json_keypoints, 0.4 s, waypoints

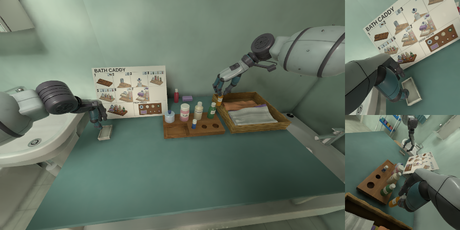R 800 -341 174, 16 0 -99, 3 100 0, 7, tips 22 44 153, 30 72 155, 6 70 154. L 721 309 86, -1 0 -100, -100 -7 1, 41, tips 22 -27 153, 30 -88 155, 5 -89 154. Base. Head -6 41. Camera 239 -8 528, 75 -7 -66, -10 -100 0
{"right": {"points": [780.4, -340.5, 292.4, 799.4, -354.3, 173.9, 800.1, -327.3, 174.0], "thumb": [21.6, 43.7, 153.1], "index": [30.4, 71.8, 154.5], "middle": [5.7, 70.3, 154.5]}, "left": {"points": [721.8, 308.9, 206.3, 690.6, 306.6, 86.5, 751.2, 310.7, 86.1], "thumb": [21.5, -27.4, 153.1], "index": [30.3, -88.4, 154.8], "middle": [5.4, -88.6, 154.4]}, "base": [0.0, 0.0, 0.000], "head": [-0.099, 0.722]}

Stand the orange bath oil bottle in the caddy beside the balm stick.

{"right": {"points": [713.4, -334.3, 289.9, 731.6, -344.3, 171.2, 731.9, -324.3, 171.3], "thumb": [22.6, 56.0, 149.4], "index": [29.3, 63.8, 151.4], "middle": [6.1, 65.3, 152.4]}, "left": {"points": [722.1, 309.0, 206.4, 690.7, 306.8, 86.6, 751.6, 311.0, 86.2], "thumb": [21.7, -26.9, 153.2], "index": [30.3, -88.1, 154.5], "middle": [5.4, -87.8, 154.4]}, "base": [0.2, 0.1, 0.000]}
